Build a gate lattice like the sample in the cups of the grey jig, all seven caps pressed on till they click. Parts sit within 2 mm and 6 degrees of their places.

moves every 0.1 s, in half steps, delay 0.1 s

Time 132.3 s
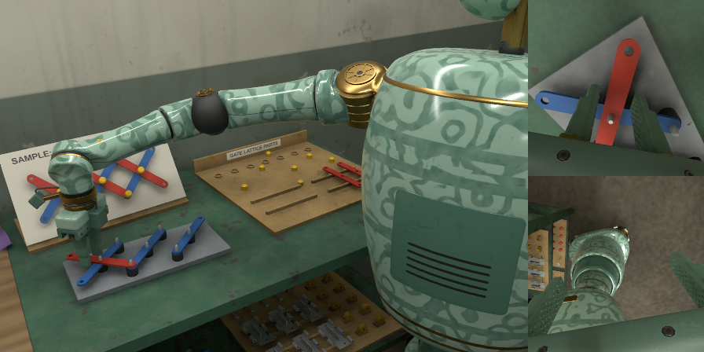C525 R675581474500600500582500443110e715538415 L406652466500600500524500597032e469584498

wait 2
Re499508501 L500488500e500506503
L503476500
L510462507
L521454513
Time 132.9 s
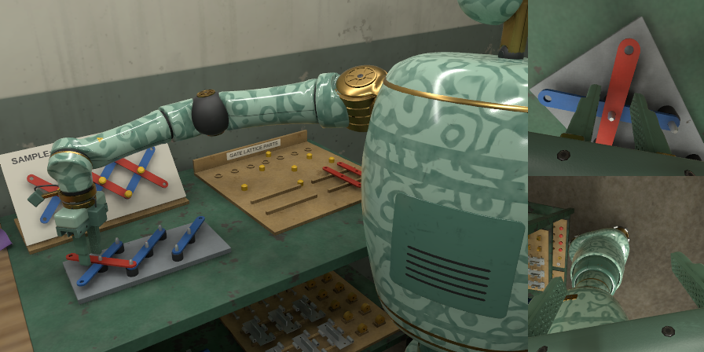C525 R675581474500600500582500443110e715539415 L406650466500600500524500597032e469584499

L543464531
L565478548
L581490561500502500500
L585498560500506497500
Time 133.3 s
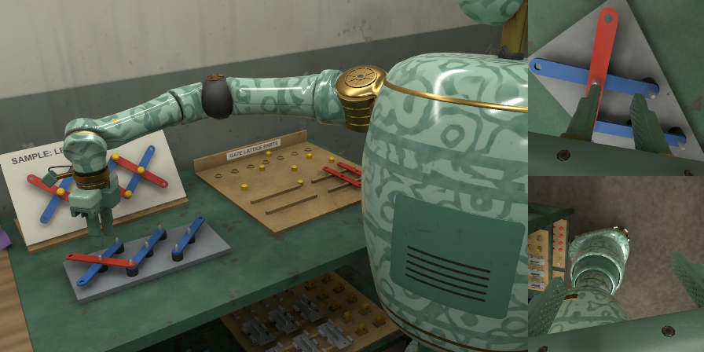C525 R675581474500600500582500443110e715539415 L414643472499600501524500597032e474578513

L586500561500508497500
L585500560500510497500
L585500563499512499500
L585502563499512499500
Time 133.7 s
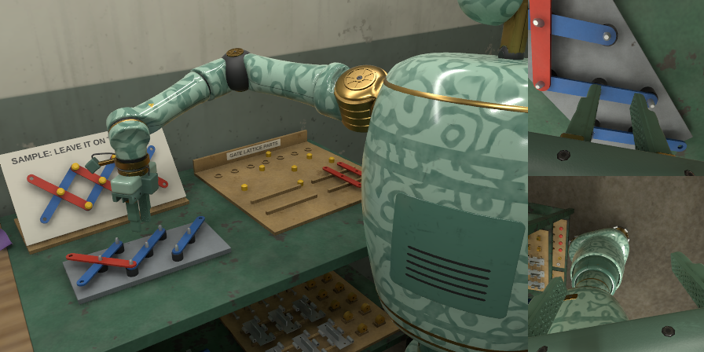C525 R675581474500600500582500443110e715539415 L431643485499600501529499596032e484568530

L586500561500514497500
L586500561500516497500
L585500560500518497500
L585500560499520499500
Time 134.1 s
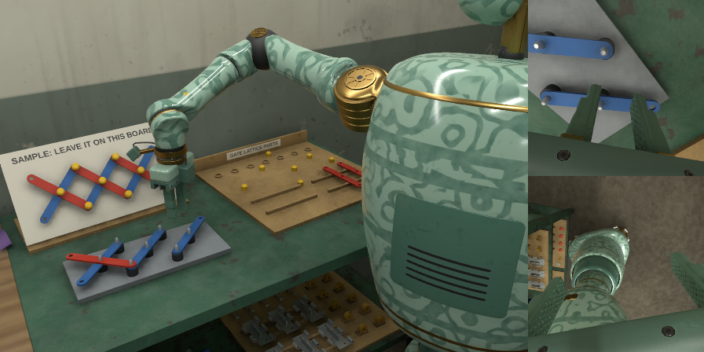C525 R675581474500600500582500443110e715539415 L449643498499600501538500592032e499560542

L585500560499520499500
L585500560499520499500
L586500561501522499500
L583500561501522499500
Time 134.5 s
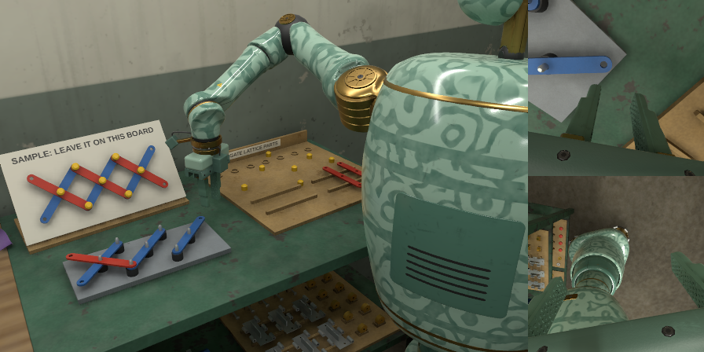C525 R675581474500600500582500443110e715539415 L466643511500600500551500586032e517554551

L583498561500522497500
L582498560499520499500
L582498560500520500500
L582498563501520499500
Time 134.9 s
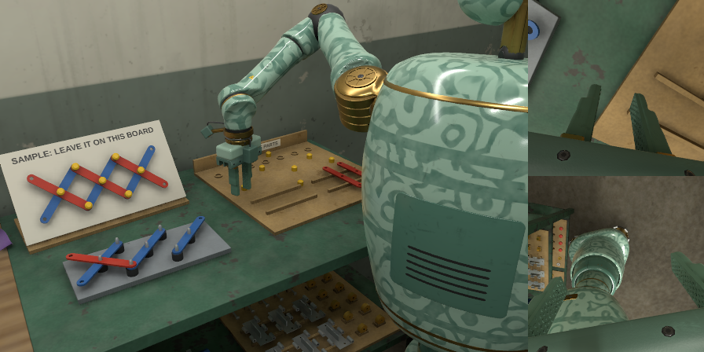C525 R675581474500600500582500443110e715539415 L484643524500600500564500577032e537549555

L583500561501518499500
L582500560501518499500
L582500560501518499500
L582500560500516497500
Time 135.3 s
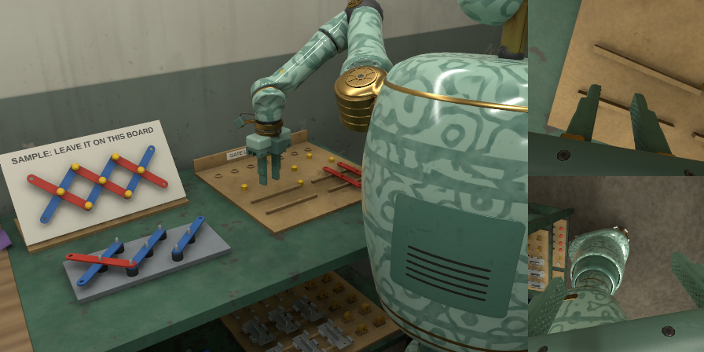C525 R675581474500600500582500443110e715539415 L501643536500600500574500568032e558546553

L582500560499514499500
L584500558500512500500
L584500558501510499500
L582500560501508499500
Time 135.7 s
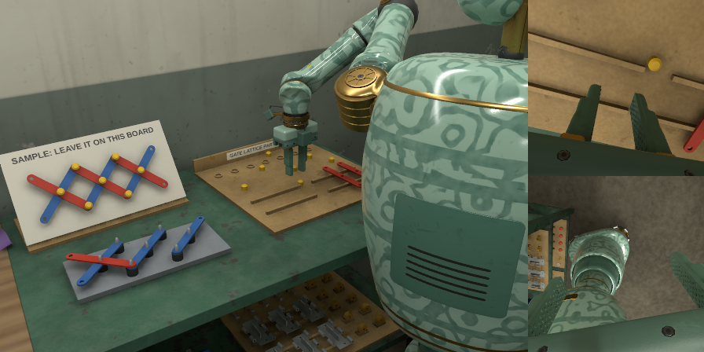C525 R675581474500600500582500443110e715539415 L518643549500600500580500560032e576544546

L581498561501506499500
L581500561501504499500e542496468
L581506558
L574514554
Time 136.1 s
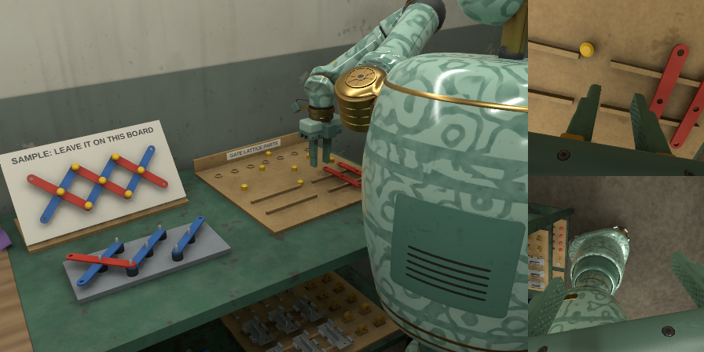C525 R675581474500600500582500443110e715539415 L535643562500600500583500556032e588544539

L550532538
L524548519
L506548506
L501536501
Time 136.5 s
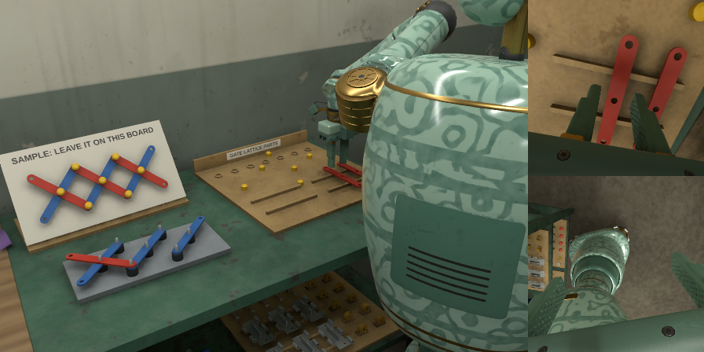C525 R675581474500600500582500443110e715539415 L546649570500600500583500556032e592549538

L500526500500500500500
L499518499
L497510500
hold
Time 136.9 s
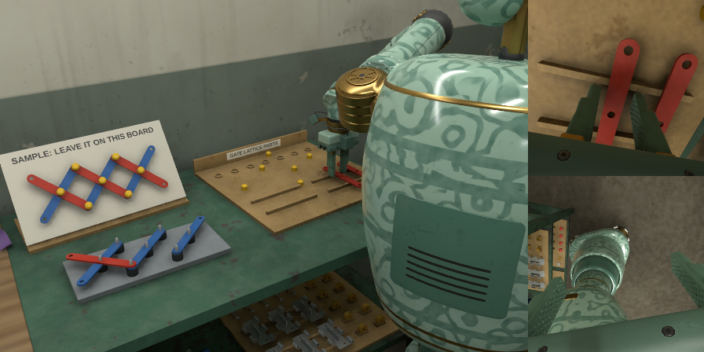C525 R675581474500600500582500443110e715539415 L547656570500600500583500556032e592553540

hold
L500502500
L500502500500500500495
L500500500
L499500499500500500495
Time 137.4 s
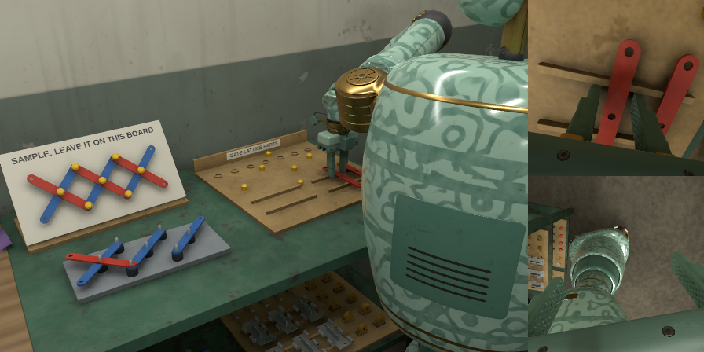C525 R675581474500600500582500443110e715539415 L547656571500600500583499556027e592553540

hold
L499500499500500500495
hold
L500500500500500500495
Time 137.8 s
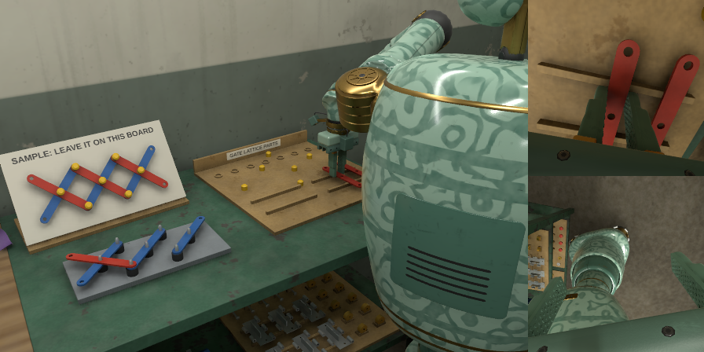C525 R675581474500600500582500443110e715539415 L546656570500600501583499556019e592553540

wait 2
L500488500
L500476500
L497456497
L490440493
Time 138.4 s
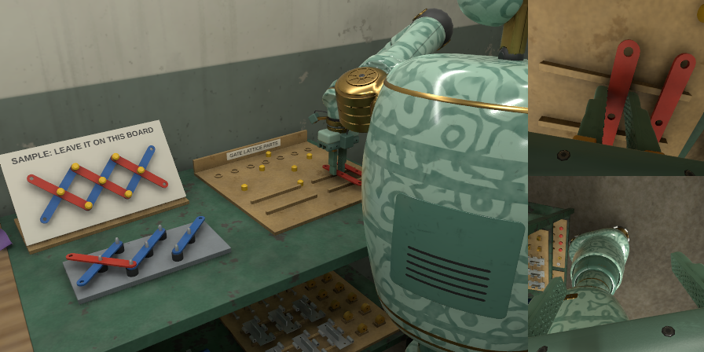C525 R675581475500600500582500443110e715539415 L547654571500600501583499556019e592552539

L468440475e486452488
L443452455
L425474442500496500500
L415490437499492501500
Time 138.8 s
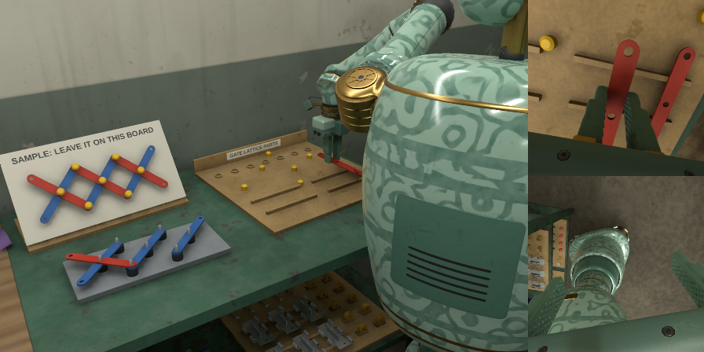C525 R676581474500600500582500443110e715539415 L540642566500600501583499556019e590543537

L414498436499488501500
L412498434499486501500
L414498436500484500500
L414500436500484500500
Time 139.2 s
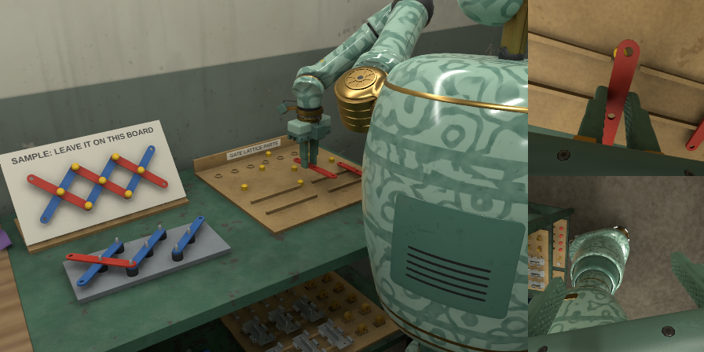C525 R675581475500600500582500443110e715539415 L523641552500600501579499562019e579541543

L412500434499480501500
L412498434499478501500
L415498434499478501500
L414498433500478500500
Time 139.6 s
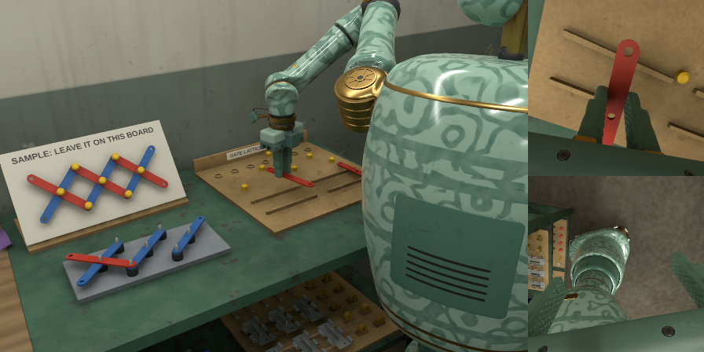C525 R675581474500600500582500443110e715539415 L505641539501600501570499572019e562543551

L415500434500476500500
L415500434499476501500
L417500436499476501500
L415498437499476501500
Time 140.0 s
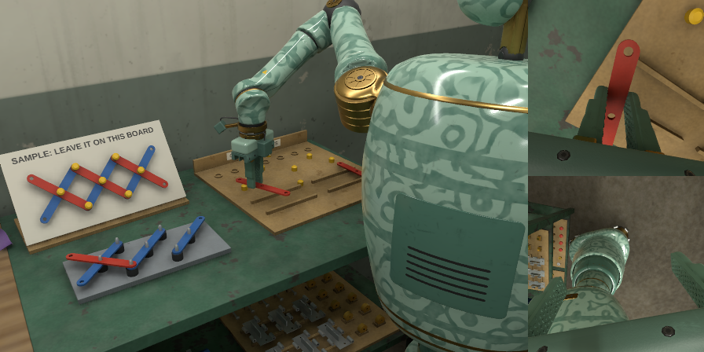C525 R675581474500600500582500443110e715539415 L488641525501600501557499582019e541546554

L417498436500478500500
L415498434501478501500
L415500434500478503500
L414500436499480501500
